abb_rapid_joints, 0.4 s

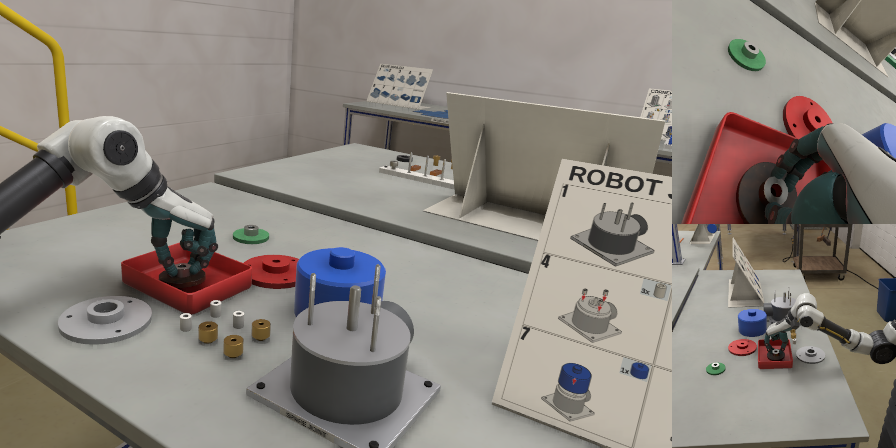R joints 27 4 95 -6 -84 14, 564 -279 34, 0 0 -100, 96 -27 0, 17, tips 14 29 124, 24 64 125, 6 60 124, -10 43 56, -22 42 51. Torso joints 335. Base. Camera 79 -900 387, 77 54 -33, 60 -80 8
MoveAbsJ [27.0,3.7,95.4,-5.6,-84.1,13.8], vmax, fine, tool0;
g_MoveTo 17.4;
Set_thumb [14.5,29.4,124.0];
Set_index [23.5,63.5,125.3];
Set_middle [6.5,60.0,124.2];
Set_ring [-10.0,43.2,56.1];
Set_little [-21.6,41.8,51.0];
Set_torso [335.2];
Set_base [0.0,0.0,0.0];

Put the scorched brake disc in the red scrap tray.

MoveAbsJ [26.6,4.0,95.3,-5.4,-83.6,14.0], vmax, fine, tool0;
g_MoveTo 2.4;
Set_thumb [17.7,47.4,118.7];
Set_index [21.5,50.5,121.3];
Set_middle [5.5,57.0,123.2];
Set_ring [-10.2,43.1,55.8];
Set_little [-20.9,41.0,51.6];
